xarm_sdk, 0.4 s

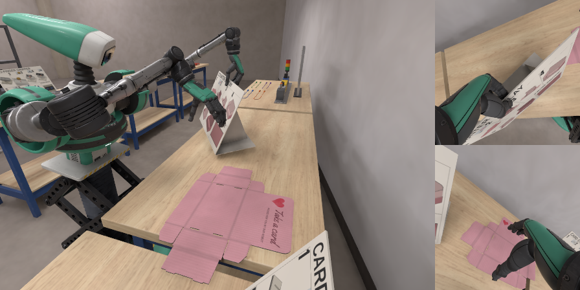R 494 55 244, 0 0 -100, 100 0 0, 96, tips 15 -12 123, 21 106 124, 4 106 125, -13 107 122, -28 104 102. L 457 431 297, -51 -23 -83, -76 -32 56, 0, tips 15 -43 122, 17 -56 124, 4 -54 124, -12 -52 120, -27 -56 108. Base. Camera 771 -630 497, -30 85 -43, 95 32 -1
right.set_servo_cartesian([494.3, 55.0, 244.2, -179.9, 0.0, 90.0])
right.set_gripper_position(850)
right.move_thumb(14.9, -12.0, 123.1)
right.move_index(21.1, 105.6, 124.2)
right.move_middle(3.9, 106.3, 125.3)
right.move_ring(-12.5, 106.7, 121.6)
right.move_little(-28.1, 104.3, 102.2)
left.set_servo_cartesian([457.2, 430.8, 296.6, 145.8, -0.8, -66.7])
left.set_gripper_position(0)
left.move_thumb(14.8, -43.1, 122.1)
left.move_index(16.6, -55.9, 124.1)
left.move_middle(4.2, -54.5, 123.7)
left.move_ring(-12.2, -51.9, 119.8)
left.move_little(-27.2, -56.4, 108.4)
base.move(0.0, 0.0, 0.0)

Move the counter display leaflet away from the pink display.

right.set_servo_cartesian([494.0, 54.6, 244.3, -180.0, 0.0, 89.9])
left.set_servo_cartesian([467.4, 476.2, 295.1, 145.9, -0.4, -48.9])
left.move_thumb(19.5, -72.4, 105.9)
left.move_index(19.6, -34.9, 115.1)
left.move_middle(4.7, -47.5, 120.4)
left.move_ring(-12.3, -50.6, 119.8)
left.move_little(-26.7, -56.5, 108.5)
